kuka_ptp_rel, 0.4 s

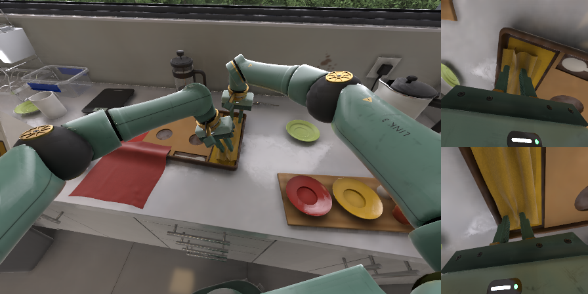R joints 99 13 -105 41 -110 90 -155, 681 -191 33, 10 -4 -99, 41 91 0, 22. L joints 91 0 -89 64 118 -80 61, 530 -114 36, -6 -39 -92, 38 85 -38, 22. Torso joints 272. Base. Head -12 48. Camera 171 -17 455, 65 -14 -74, -21 -98 0

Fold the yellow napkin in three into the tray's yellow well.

R: PTP_REL {A1 0.35, A2 -0.27, A3 -0.09, A4 -0.75, A5 0.36, A6 1.00, A7 -1.06}
L: PTP_REL {A1 0.25, A2 -0.03, A3 0.05, A4 0.22, A5 0.18, A6 -0.21, A7 0.39}
L: GRIP(25.4)
